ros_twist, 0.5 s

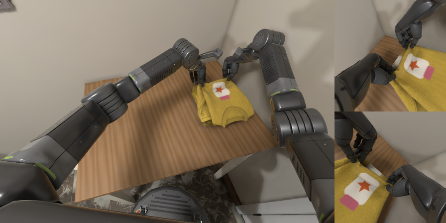R 654 -213 100, -18 -3 -98, 84 51 -17, 1, tips 14 41 123, 21 56 125, 4 57 125, -13 51 122, -28 52 109. L 608 -92 100, -18 -29 -94, -97 22 11, 0, tips 18 -36 126, 22 -54 127, 4 -50 125, -13 -47 121, -28 -49 110. Base. Camera 92 7 582, 57 7 -82, 12 -99 -1

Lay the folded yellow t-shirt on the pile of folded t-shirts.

right_twist: {linear: {x: 0.026, y: 0.013, z: -0.022}, angular: {x: 0.00, y: 0.00, z: 0.00}}
right_gripper: {position: 0.000}
right_thumb: {thumb_x: 0.000, thumb_y: 0.000, thumb_z: 0.000}
right_index: {index_x: 0.000, index_y: 0.000, index_z: 0.000}
right_middle: {middle_x: 0.000, middle_y: 0.000, middle_z: 0.000}
right_ring: {ring_x: 0.000, ring_y: 0.000, ring_z: 0.000}
right_little: {little_x: 0.000, little_y: 0.000, little_z: 0.000}
left_twist: {linear: {x: 0.026, y: 0.013, z: -0.024}, angular: {x: 0.00, y: 0.00, z: 0.00}}
left_gripper: {position: 0.000}
left_thumb: {thumb_x: 0.000, thumb_y: 0.000, thumb_z: 0.000}
left_index: {index_x: 0.000, index_y: 0.000, index_z: 0.000}
left_middle: {middle_x: 0.000, middle_y: 0.000, middle_z: 0.000}
left_ring: {ring_x: 0.000, ring_y: 0.000, ring_z: 0.000}
left_little: {little_x: 0.000, little_y: 0.000, little_z: 0.000}
cmd_vel: {linear: {x: 0.000, y: 0.000}, angular: {z: 0.000}}
